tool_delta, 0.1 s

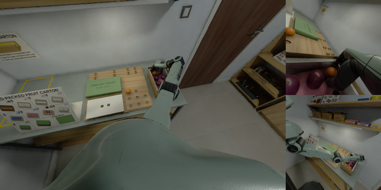R 120 673 697, -22 96 14, -81 -26 52, 25, tips 20 25 148, 20 86 150, 8 54 76, -13 52 67. Base. Head -12 57. Camera 761, 0 84 54, 100 0 0

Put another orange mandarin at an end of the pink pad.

R499499502500500500485t501510498i501491498m500499501r500500500 B500500500 E499500
